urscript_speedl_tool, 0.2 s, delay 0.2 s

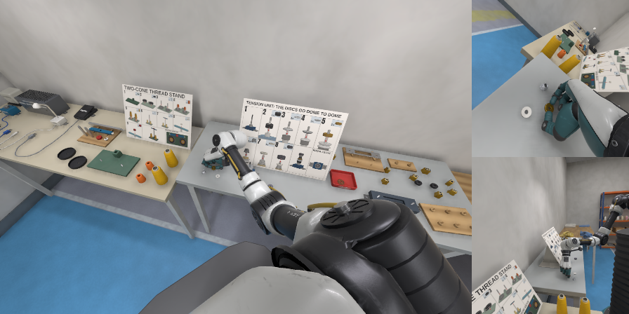R -106 690 505, 0 100 0, -98 0 18, 8, tips 18 30 107, 18 62 108, 6 45 64, -10 42 58, -21 41 53. Base. Head -32 50. Camera 688, 0 77 64, 100 0 0

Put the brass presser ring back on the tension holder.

speedl(in_tool([-0.001, 0.003, -0.018, 0.00, 0.00, 0.00]), a=5)
rq_move(255)
set_thumb([0.000, 0.000, 0.000])
set_index([0.000, 0.000, 0.000])
set_middle([0.000, 0.000, 0.000])
set_ring([0.000, 0.000, 0.000])
set_little([0.000, 0.000, 0.000])
set_base([0.000, 0.000, 0.00])
set_head([0.00, 0.00])
